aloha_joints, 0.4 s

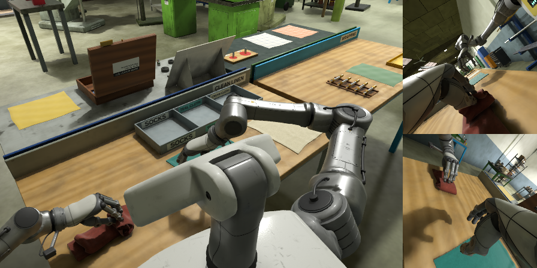R joints 64 72 -54 118 -93 58 -172, 512 -150 113, 0 0 -100, 61 79 0, 59, tips 12 13 134, 25 88 136, 7 88 135, -12 89 131. L joints 30 68 -34 125 128 -35 -56, 496 126 52, 7 -62 -78, -9 77 -63, 2, tips 17 -40 136, 27 -57 136, 8 -59 137, -11 -52 132. Torso joints 654. Base. Camera -125 123 755, 74 -34 -58, -43 -90 -1
[0.526, 1.178, -0.600, 2.182, 2.226, -0.616, -0.986, 0.02, 0.017, -0.040, 0.136, 0.027, -0.057, 0.136, 0.008, -0.059, 0.137, -0.011, -0.052, 0.132, 1.119, 1.254, -0.943, 2.057, -1.617, 1.010, -2.995, 0.57, 0.012, 0.013, 0.134, 0.025, 0.088, 0.136, 0.007, 0.088, 0.135, -0.012, 0.089, 0.131, 0.654, 0.000, 0.000, 0.000]

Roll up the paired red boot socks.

[0.435, 1.203, -0.552, 2.203, 2.244, -0.557, -1.023, 0.00, 0.019, -0.057, 0.130, 0.023, -0.047, 0.133, 0.007, -0.053, 0.134, -0.011, -0.052, 0.132, 1.119, 1.254, -0.943, 2.057, -1.617, 1.010, -2.995, 0.57, 0.012, 0.013, 0.134, 0.025, 0.088, 0.136, 0.006, 0.089, 0.135, -0.011, 0.089, 0.131, 0.654, 0.000, 0.000, 0.000]
